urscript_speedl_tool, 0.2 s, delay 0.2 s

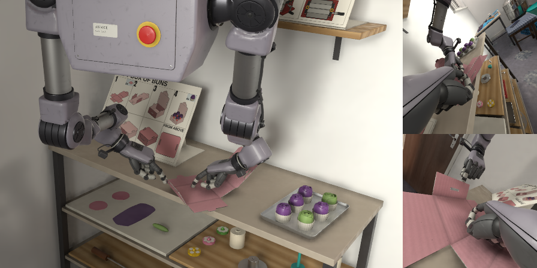R 69 768 1444, -17 98 9, -88 -19 44, 0, tips 33 78 94, 27 112 120, 5 40 64, -11 38 58, -27 36 55. L -145 729 1434, 19 98 11, -98 18 11, 0, tips 33 -78 95, 26 -110 121, 5 -40 63, -11 -38 58, -27 -36 55. Base. Camera 764, 2 36 93, 100 -4 0

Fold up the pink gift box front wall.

speedl(in_tool([0.000, 0.000, 0.000, 0.00, 0.00, 0.00]), a=5) # right
rq_move(255) # right
set_thumb([0.000, 0.000, 0.000]) # right
set_index([0.000, 0.000, 0.000]) # right
set_middle([0.000, 0.000, 0.000]) # right
set_ring([0.000, 0.000, 0.000]) # right
set_little([0.000, 0.000, 0.000]) # right
speedl(in_tool([-0.044, -0.082, 0.023, -0.08, 0.14, 0.01]), a=5) # left
rq_move(255) # left
set_thumb([0.000, 0.000, 0.000]) # left
set_index([0.000, 0.000, 0.000]) # left
set_middle([0.000, 0.000, 0.000]) # left
set_ring([0.000, 0.000, 0.000]) # left
set_little([0.000, 0.000, 0.000]) # left
set_base([0.000, 0.000, 0.00])
